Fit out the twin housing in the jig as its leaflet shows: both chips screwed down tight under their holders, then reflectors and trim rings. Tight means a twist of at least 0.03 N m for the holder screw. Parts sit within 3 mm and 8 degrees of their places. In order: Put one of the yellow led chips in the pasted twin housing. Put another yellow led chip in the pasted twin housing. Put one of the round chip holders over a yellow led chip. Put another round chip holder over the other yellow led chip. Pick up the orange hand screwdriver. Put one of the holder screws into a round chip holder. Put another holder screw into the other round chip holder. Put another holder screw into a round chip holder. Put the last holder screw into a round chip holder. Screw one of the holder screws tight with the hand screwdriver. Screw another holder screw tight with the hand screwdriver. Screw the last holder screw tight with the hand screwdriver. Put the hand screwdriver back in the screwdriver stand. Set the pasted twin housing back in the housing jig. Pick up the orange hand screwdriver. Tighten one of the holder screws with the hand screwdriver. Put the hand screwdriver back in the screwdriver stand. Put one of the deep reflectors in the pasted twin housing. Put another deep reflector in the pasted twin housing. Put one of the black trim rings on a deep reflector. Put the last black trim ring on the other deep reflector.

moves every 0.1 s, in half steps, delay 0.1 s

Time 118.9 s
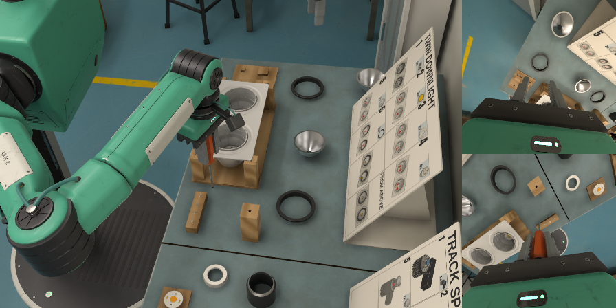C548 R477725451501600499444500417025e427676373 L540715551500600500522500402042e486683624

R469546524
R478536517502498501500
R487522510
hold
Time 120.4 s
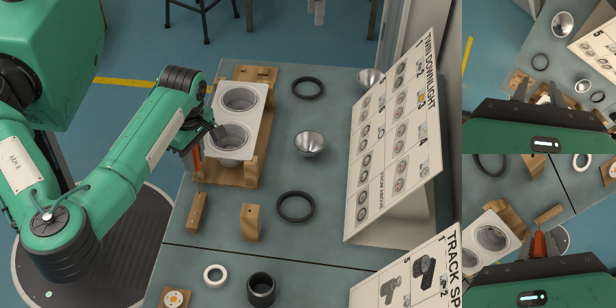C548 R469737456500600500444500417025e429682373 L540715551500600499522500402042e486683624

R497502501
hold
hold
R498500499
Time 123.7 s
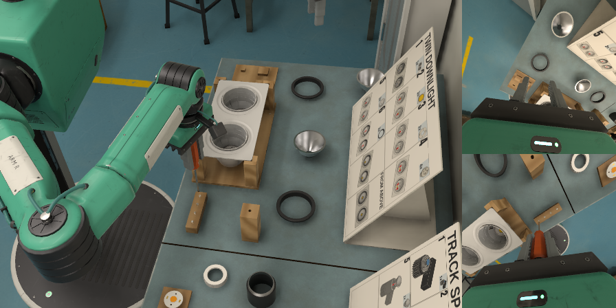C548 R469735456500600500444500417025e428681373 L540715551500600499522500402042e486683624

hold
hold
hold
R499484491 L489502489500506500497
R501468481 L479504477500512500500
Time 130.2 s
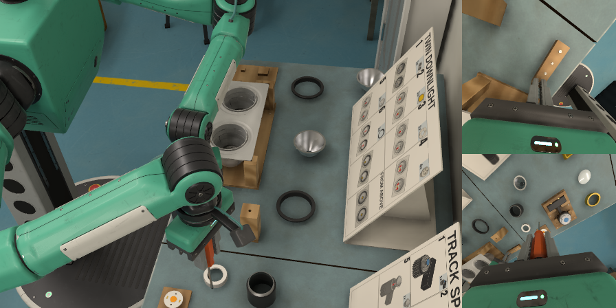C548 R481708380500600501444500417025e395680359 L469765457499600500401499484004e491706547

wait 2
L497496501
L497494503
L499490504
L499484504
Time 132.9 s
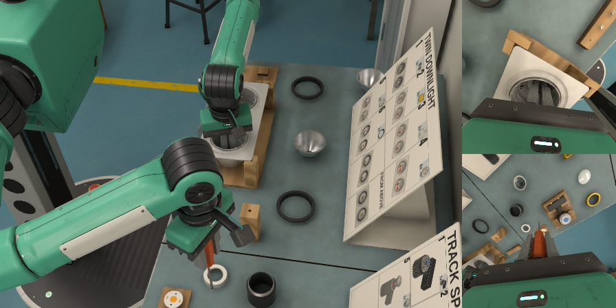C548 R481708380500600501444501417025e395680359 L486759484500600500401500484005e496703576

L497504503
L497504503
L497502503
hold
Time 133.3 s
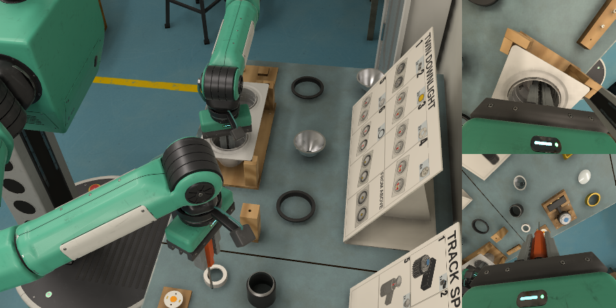C548 R481708380500600501444500417025e395680359 L485761484500600500401500484005e496704577

hold
hold
L499500504
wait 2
L499500502
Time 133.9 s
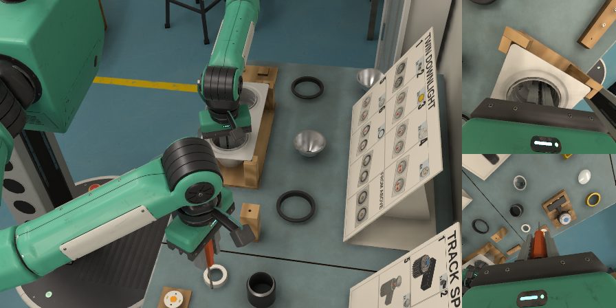C548 R481708380500600501444500417025e395680359 L485761484500600500401500484005e496704577

hold
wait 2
L497500501
hold
L499500504
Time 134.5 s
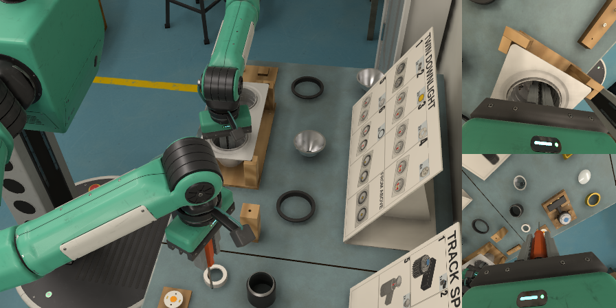C548 R481708380500600501444500417025e395680359 L485761484500600500401500484005e496704577

L499500504
hold
L499500502
L499500502
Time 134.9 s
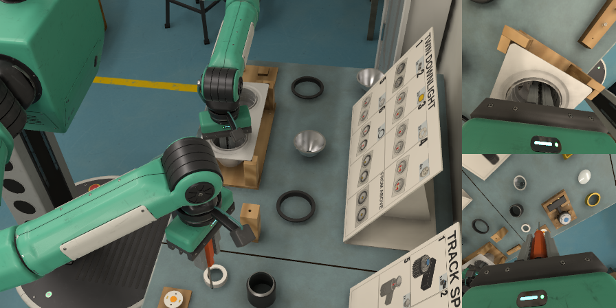C548 R481708380500600501444500417025e395680359 L485762484500600500401500484005e496704577

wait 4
L499498502
L500498500
L499498497
hold
hold
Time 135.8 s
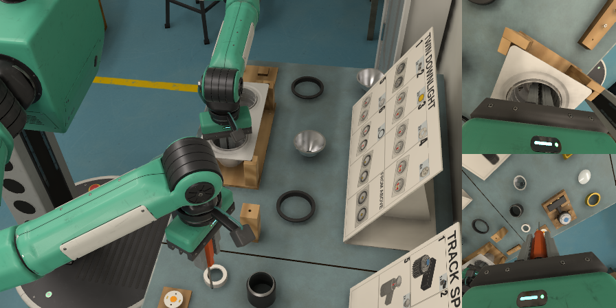C548 R481708380500600501444500417025e395680359 L485762484500600500401500484005e496704576

L499498502
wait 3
L500498504
hold
L499498502
hold
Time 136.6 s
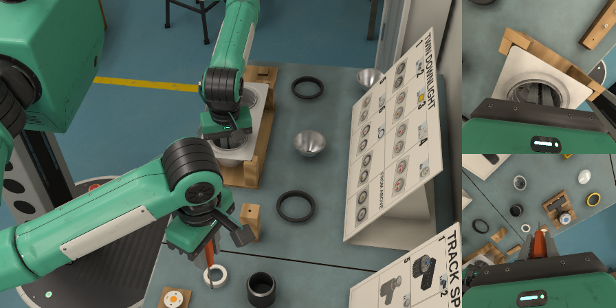C548 R481708380500600501444501417025e395680359 L486762484500600500401500484005e496704577

L497500501
hold
hold
L499500504
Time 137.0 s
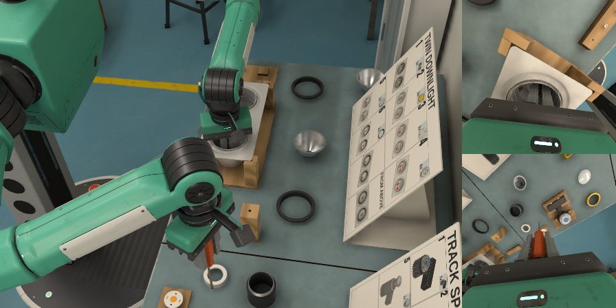C548 R481708380500600501444501417025e395680359 L485762484500600500401500484005e496705576

hold
hold
hold
L499498502498500499505
hold
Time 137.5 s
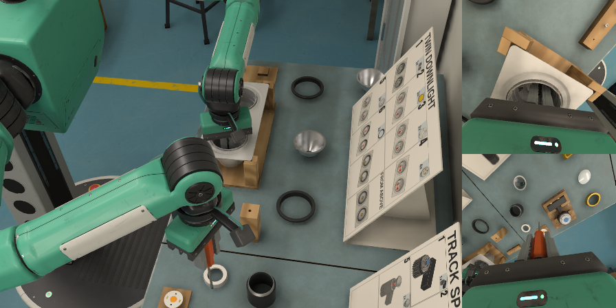C548 R481708380500600501444500417025e395680359 L485762484500600500401500484005e496705577

hold
L497498501
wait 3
L499494502
L499488502
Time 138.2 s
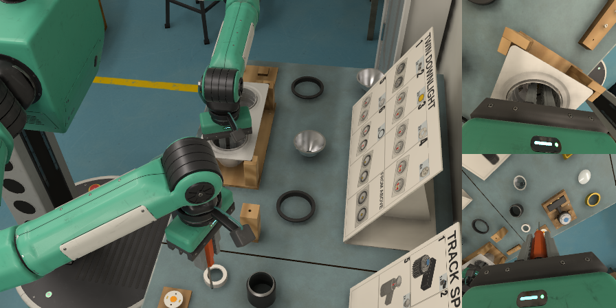C548 R481708380500600501444500417025e395680359 L485762484500600500401500484009e496705577

L499474502
L497462501
L498450499
L493442495
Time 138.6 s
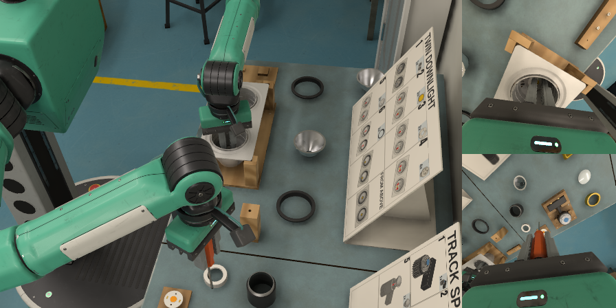C548 R481708380500600501444500417025e395680359 L485756484500600500401500484009e496702577

L488436482
L479436466502500501500
L471448448
L463466434
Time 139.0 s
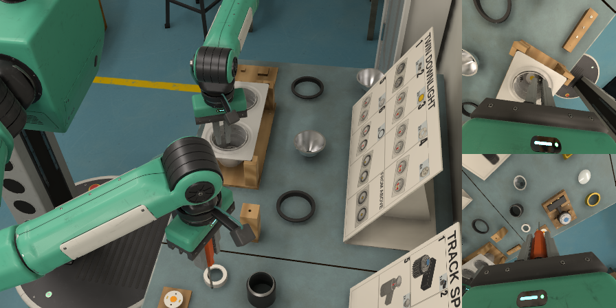C548 R481707380500600500444500417025e395680359 L483743478500600500401500484009e496695572

L458482426
L454498424
L457514428
L461526435498498499500
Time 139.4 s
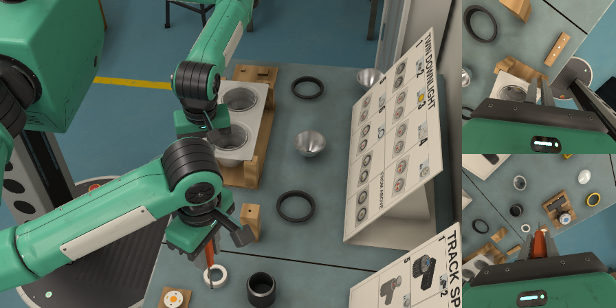C548 R481708379500600501444500417025e395680359 L474741462500600501401500484009e494693555

L468544449
L475560465
L486564482500500500500e488544476
L493560495
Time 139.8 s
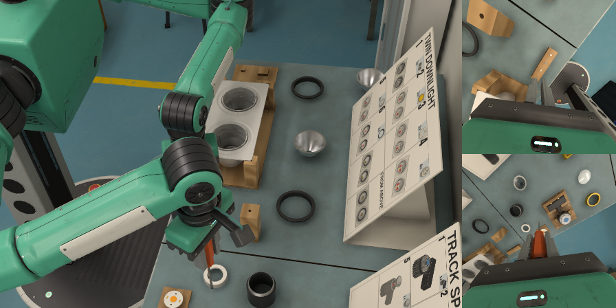C548 R481708380500600501444500417025e395680359 L468752452500600501401500483009e490697543

L497552503
L497542503
L497522501
hold
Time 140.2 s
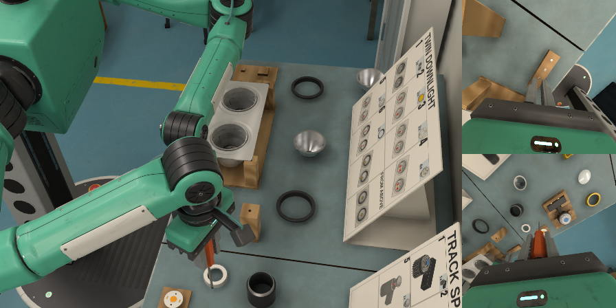C548 R481707380500600501444500417025e395680359 L468762452500600501401500483009e489704542

L499500502
hold
L499498504
hold
L499498502
L499502502
L499506502
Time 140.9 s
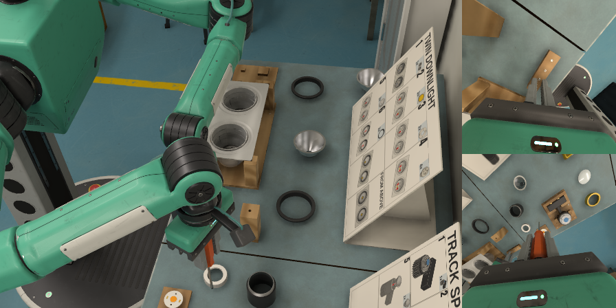C548 R481708380500600501444500417025e395680359 L468763452500600501401500483009e489705542

L499506502
L499504502
L497502501
L497502501
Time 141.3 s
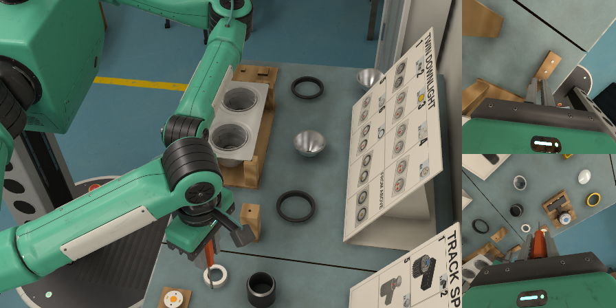C548 R481708380500600501444500417025e395680359 L468764451500600501401500483009e489705542

hold
L499498504
hold
hold
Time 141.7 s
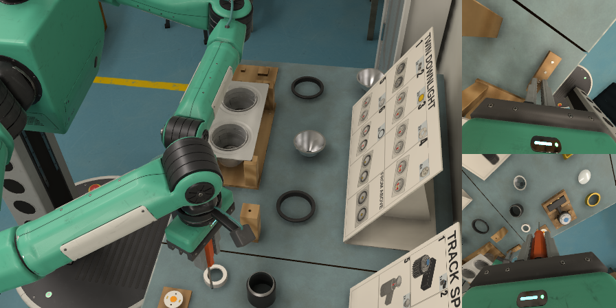C548 R481708380500600501444501417025e395680359 L468765451500600501401500483009e489706542

L499498502500500500497
hold
L499498502500500500497
hold
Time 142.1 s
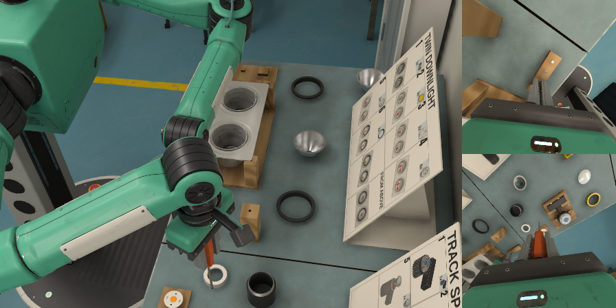C548 R481708380500600501444500417025e395680359 L468765451500600501401500483005e489706542

hold
L499498502500500500507
hold
hold
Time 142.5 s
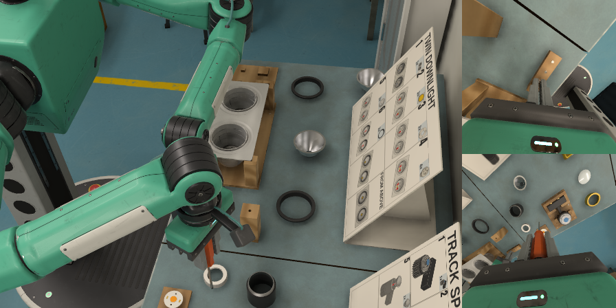C548 R481708380500600501444501417025e395680359 L468765451500600501401500483004e489706542

hold
hold
L499500502498500499514
L499502502498500499504
L497500501501500498497
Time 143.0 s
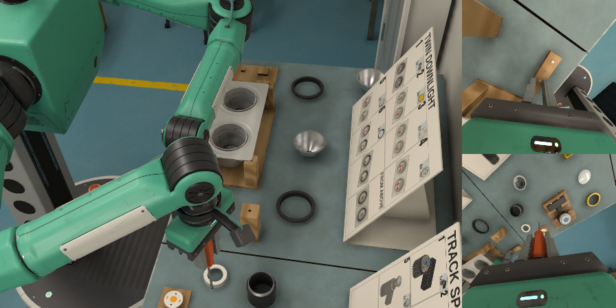C548 R481708380500600501444501417025e395680359 L468765451500600501401500483018e489706542

hold
L499498502500500500497
hold
L499498504500500500497
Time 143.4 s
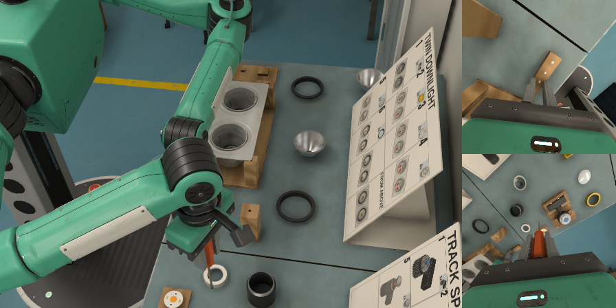C548 R481708379500600501444501417025e395680359 L468765451500600501401500483012e489706542

hold
hold
hold
L499498502498500499497
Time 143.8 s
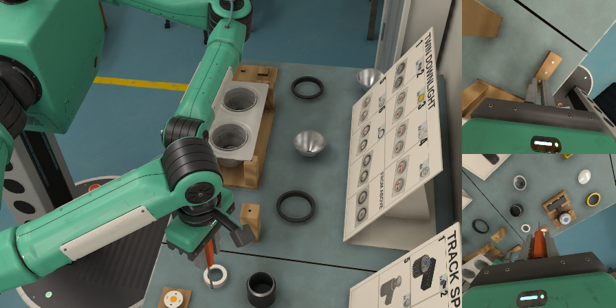C548 R481708380500600501444501417025e395680359 L468765451500600501401500483009e489706542

hold
L499498502
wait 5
L499496502
L499494502500500500500
L499490502
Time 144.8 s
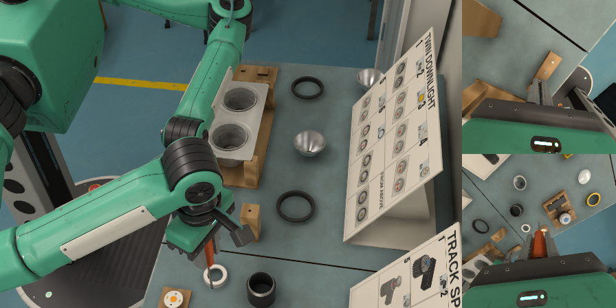C548 R481708380500600501444501417025e395680359 L468765451500600501401500483005e489706542

L499488502
L499486502
L499486504
L497490503
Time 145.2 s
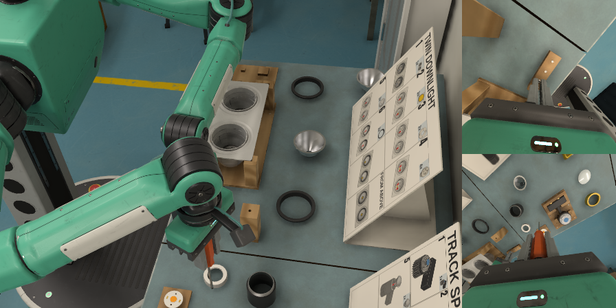C548 R481708380500600501444500417025e395680359 L468763451500600501401500483005e489705542

hold
hold
hold
L499484502
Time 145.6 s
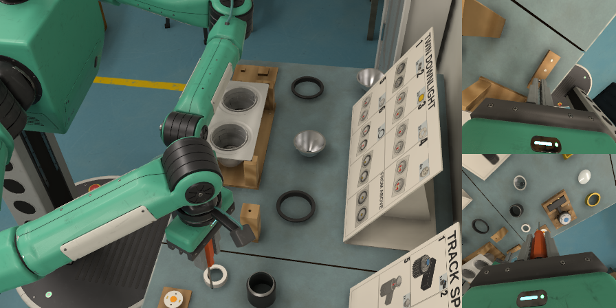C548 R481708380500600501444500417025e395680359 L468762451500600501401500483005e489704542

L499466502
L499452504
L500448506
L505442515
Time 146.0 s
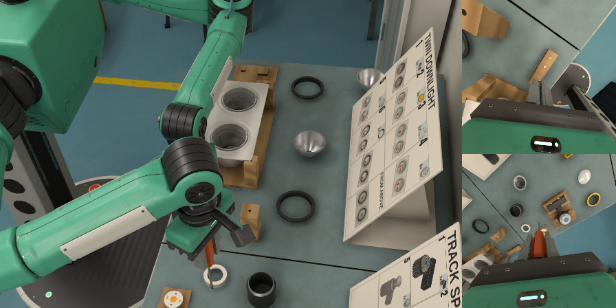C548 R481708380500600501444501417025e395680359 L468755452500600501401500483005e489701542

L509438527
L512450541
L516466553
L522478564
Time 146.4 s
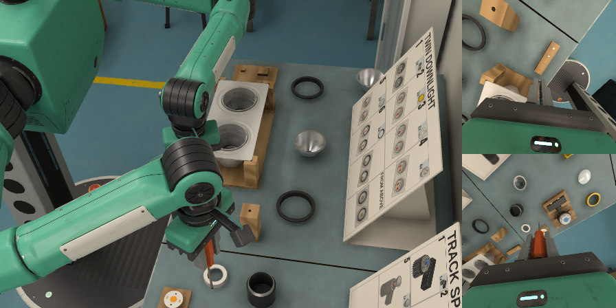C548 R481708380500600501444501417025e395680359 L470744458500600500401500483005e491695547

L527482575
L529486584
L531490591
L533494592
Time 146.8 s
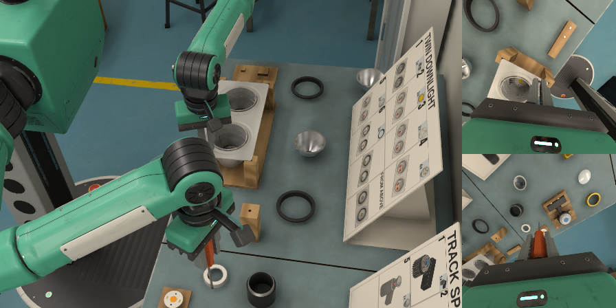C548 R481708380500600501444501417025e395680359 L476741474500600500401500483005e495693562

L531498591
L531502591
L531504591
L530506587
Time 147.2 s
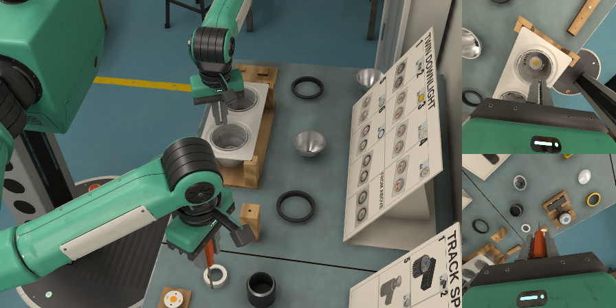C548 R481708380500600501444501417025e395680359 L483741493500600500401500483005e497693582

L526510581
L524514571
L521520562
L518536548500500500500
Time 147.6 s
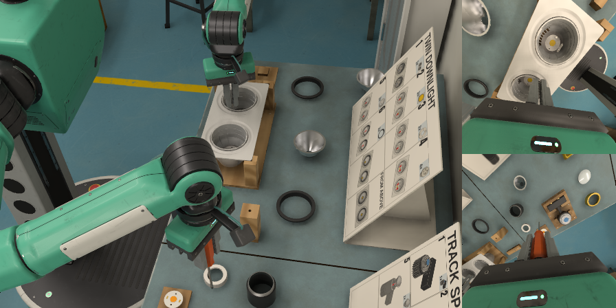C548 R481707380500600501444501417025e395681359 L489744510500600500401500483005e494695600

L511552537
L505556521
L502550511
L500546504
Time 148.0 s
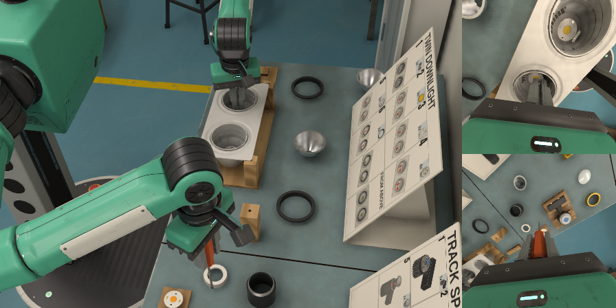C548 R481708380500600501444500417025e395681359 L491754516500600500401500483005e492701609

L499538502
L497520501
hold
L499498504
